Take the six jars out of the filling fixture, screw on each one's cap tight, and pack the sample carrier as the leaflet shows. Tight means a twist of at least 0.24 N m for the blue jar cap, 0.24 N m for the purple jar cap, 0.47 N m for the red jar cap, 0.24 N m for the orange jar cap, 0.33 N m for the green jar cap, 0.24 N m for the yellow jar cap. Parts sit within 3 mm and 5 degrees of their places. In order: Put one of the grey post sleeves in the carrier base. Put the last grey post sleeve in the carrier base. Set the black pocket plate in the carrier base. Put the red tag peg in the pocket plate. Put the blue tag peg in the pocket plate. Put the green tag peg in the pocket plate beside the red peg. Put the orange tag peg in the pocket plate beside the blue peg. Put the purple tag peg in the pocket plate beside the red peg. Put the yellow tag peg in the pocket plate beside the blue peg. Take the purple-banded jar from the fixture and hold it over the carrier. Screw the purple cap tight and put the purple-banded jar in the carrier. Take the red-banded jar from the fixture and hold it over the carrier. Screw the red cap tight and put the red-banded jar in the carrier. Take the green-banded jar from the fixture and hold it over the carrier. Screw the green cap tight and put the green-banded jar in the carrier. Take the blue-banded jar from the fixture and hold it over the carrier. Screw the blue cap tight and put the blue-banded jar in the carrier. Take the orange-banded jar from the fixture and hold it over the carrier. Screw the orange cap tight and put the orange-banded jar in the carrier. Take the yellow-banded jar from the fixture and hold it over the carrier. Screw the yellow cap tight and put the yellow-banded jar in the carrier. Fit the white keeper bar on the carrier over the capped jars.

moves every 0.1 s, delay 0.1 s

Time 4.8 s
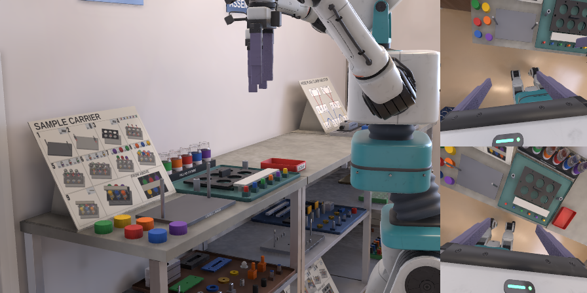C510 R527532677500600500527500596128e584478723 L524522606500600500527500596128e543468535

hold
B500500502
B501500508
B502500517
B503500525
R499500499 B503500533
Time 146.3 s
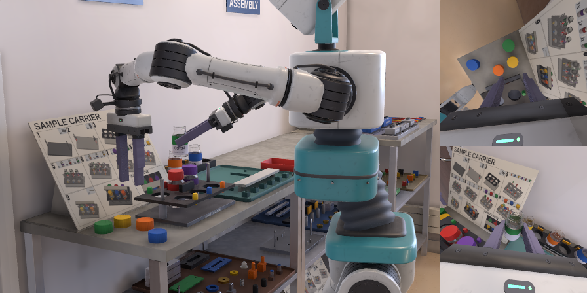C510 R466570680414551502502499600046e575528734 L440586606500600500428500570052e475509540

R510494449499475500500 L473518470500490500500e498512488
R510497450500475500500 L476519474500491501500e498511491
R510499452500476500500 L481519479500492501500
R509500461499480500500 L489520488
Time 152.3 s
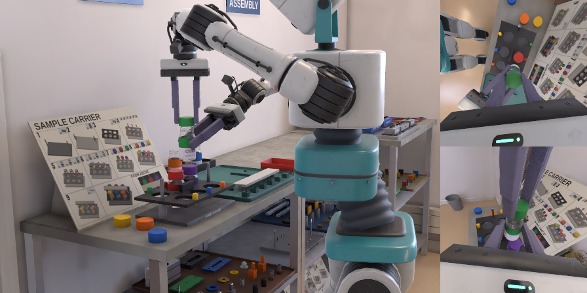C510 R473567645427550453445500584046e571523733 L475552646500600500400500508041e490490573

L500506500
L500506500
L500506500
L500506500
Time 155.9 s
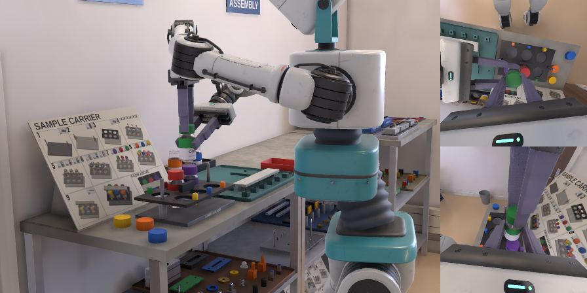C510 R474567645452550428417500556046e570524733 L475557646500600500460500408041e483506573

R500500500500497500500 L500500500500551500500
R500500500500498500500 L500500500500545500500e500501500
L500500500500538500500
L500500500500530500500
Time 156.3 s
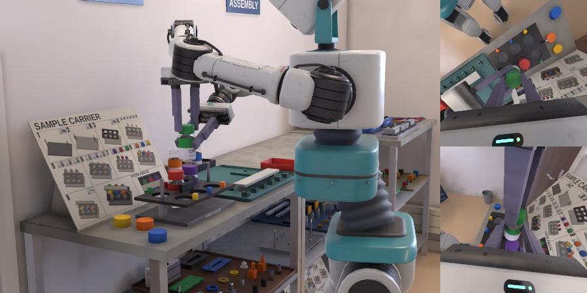C510 R474567645453550427416500554046e569524733 L475557646500600500412500452041e483507574

R501500500500498500500 L501500500500522500500
L501500500500514500500
R501500499500497500500
R501500499
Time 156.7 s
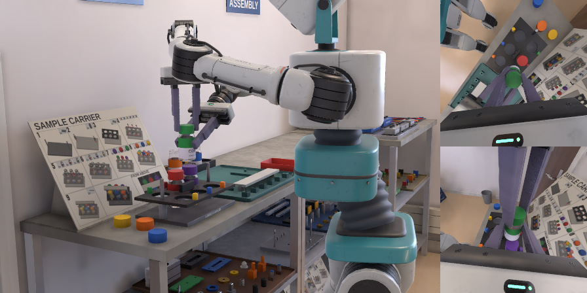C510 R474567645453550427416500555046e569524733 L475557646500600500405500469041e483508574

hold
hold
R501500499500498500510
R501500499500498500505
hold
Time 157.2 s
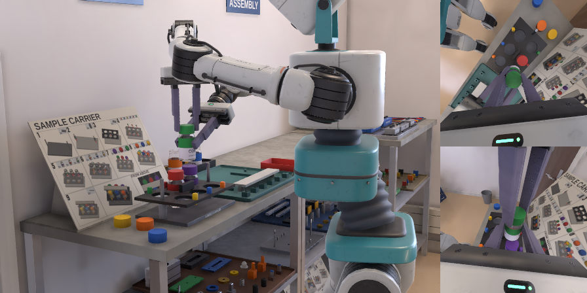C510 R474567645452550428416500555046e569524733 L475557646500600500405500470041e483508574

hold
hold
hold
hold
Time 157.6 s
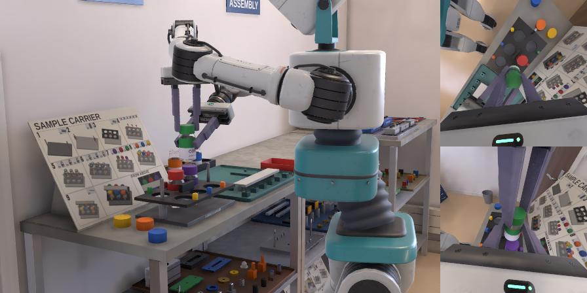C510 R474567645454550427415500553051e569524733 L475557646500600500404500472041e483508574

hold
R502498503e503496500
R506494509
R510490516500501500500 L499499498500492500500
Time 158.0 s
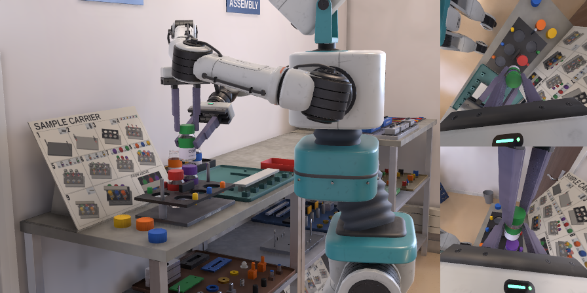C510 R475566646454550427415500553051e571523733 L475557646500600500404500472041e483508574

R512489523 L497499495500478500500
R510493529500505500500 L495500492500464500500e497496492
R506501533500512500500 L493500490500453500500e496496490
R504507535500516500500 L493499489500448500500e496496489
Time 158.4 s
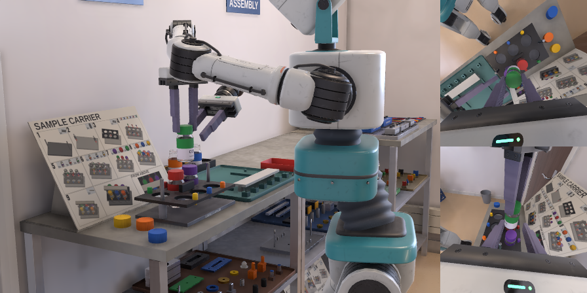C510 R479563657449550430419500558051e580524734 L473557644500600500422500437041e482507572

R502510537500517500500 L493499489500446500500e496498489
R501510537500518499500 L493499490500446500500e497497490
R502511537500518499500 L492500489500446500500e497496490
R502511537500517500500 L492500488500445500500e497496488
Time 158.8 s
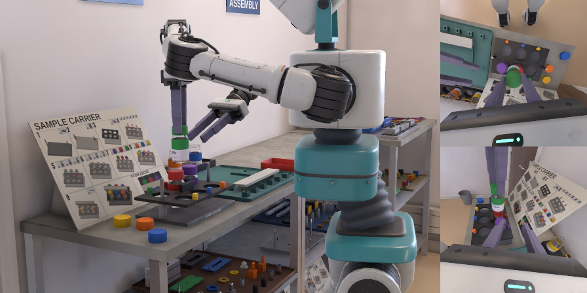C510 R480568675431550448439500580051e597526733 L470557638500600500502500400041e480506566

R502511537500517500500 L491499487500445500500e497497487
R503511537500517500500 L491500487499446500500e498497488
R503511538500518500500 L492501487499446499500e498497489
R503510539501518500500 L492501488500445500500e498496488
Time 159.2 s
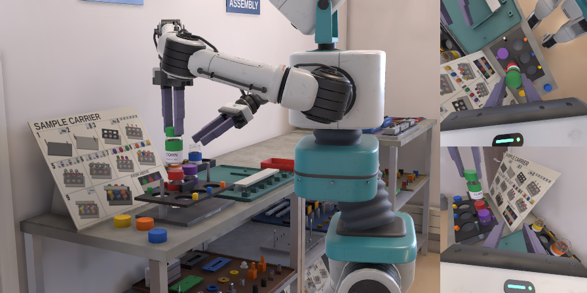C510 R481573691420550467462500593051e607527730 L466557633500600500575500434041e479504560

R503510538501517500500 L493500490500445500500e499495489
R504510538500517500500 L493500489500445500500
R504511539500518500500 L492501488500446500500
R504511539500518499500 L491503487500446500500
